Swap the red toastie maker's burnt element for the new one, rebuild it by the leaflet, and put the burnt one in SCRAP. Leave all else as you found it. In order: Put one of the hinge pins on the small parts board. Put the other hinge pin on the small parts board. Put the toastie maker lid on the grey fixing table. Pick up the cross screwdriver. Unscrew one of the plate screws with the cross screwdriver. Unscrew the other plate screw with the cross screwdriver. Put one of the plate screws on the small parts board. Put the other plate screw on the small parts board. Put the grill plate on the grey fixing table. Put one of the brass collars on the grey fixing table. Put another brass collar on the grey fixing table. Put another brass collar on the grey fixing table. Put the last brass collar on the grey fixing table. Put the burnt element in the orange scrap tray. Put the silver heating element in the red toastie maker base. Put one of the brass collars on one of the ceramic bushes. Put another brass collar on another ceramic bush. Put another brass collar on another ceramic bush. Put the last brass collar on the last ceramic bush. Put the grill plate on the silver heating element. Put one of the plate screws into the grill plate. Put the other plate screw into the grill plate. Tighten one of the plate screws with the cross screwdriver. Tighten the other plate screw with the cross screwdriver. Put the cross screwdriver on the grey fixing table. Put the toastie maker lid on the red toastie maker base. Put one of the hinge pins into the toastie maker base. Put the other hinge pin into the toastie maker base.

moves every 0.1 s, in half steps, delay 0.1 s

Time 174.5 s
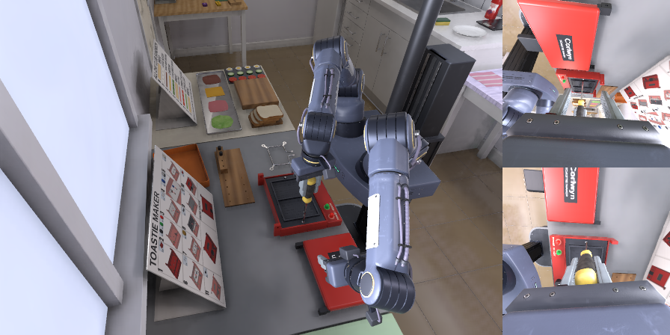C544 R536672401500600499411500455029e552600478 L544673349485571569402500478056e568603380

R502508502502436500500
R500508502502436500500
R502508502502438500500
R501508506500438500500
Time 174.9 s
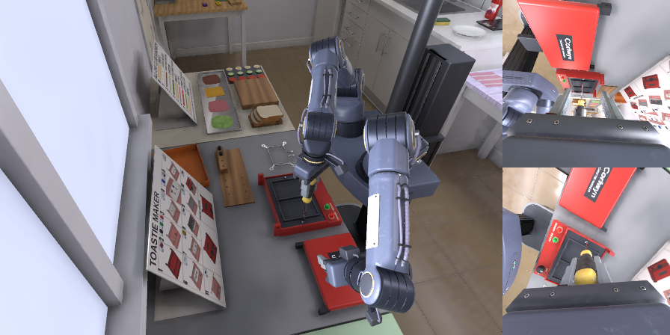C544 R535672401501600500439500421029e549602477 L544673349485571569402500478056e568603380

R501508506500438500500
R499508506500438500500
R500508502502438500500
R500508502502438500500
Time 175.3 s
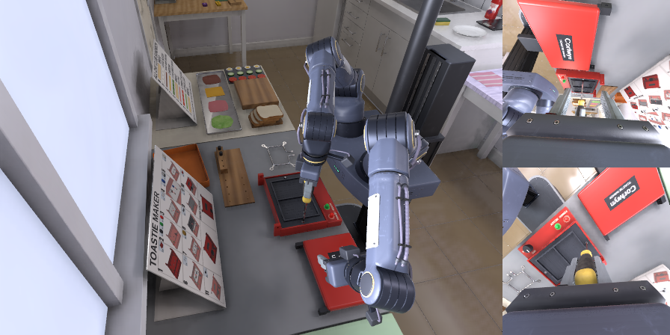C544 R535672401501600500478500403029e547602478 L544673349485571569402500478056e568603380

R500508502502438500500
R499508504500436500500
R499508504500438500500
R499508504500436500500
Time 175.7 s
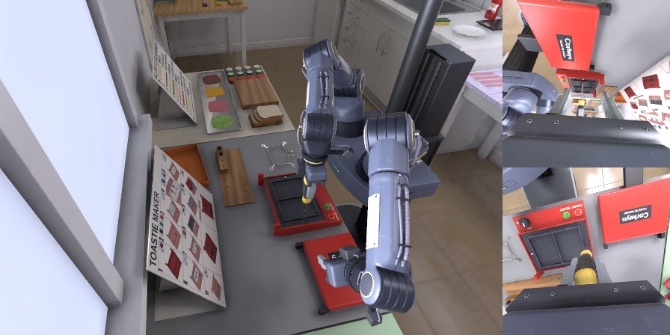C544 R535672401501600501521500402029e545604478 L544673349485571569402500478056e568603380

R499508504500436500500
R499508504500438500500
R503508505500440502500
R503502505500452502500
